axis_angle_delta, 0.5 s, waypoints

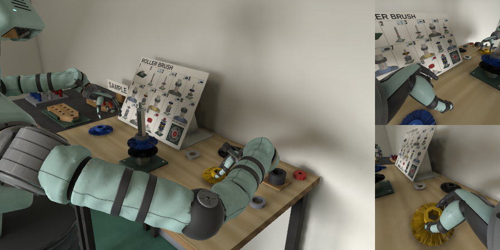R 605 -231 31, -32 56 -76, 87 50 0, 25, tips 13 12 104, 12 62 105, 6 37 56. L 522 262 93, -17 -62 -76, -96 27 0, 41, tips 12 -3 104, 13 -76 105, 5 -36 62. Base. Camera -31 -766 537, 63 67 -39, 73 -68 0

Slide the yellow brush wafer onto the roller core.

right position: -2.1 4.0 7.6; gripper: 1.1; thumb: 0.1 1.8 -0.3; index: 0.2 -1.6 -0.4; middle: 0.0 0.0 -0.2
left position: -0.4 10.8 -2.0; rotation: 0.03 -0.01 1.00 13.1; gripper: 4.2; thumb: 0.1 0.0 0.0; index: 0.0 0.1 0.0; middle: 0.0 0.0 0.0
base: 0.0 -0.1 0.0
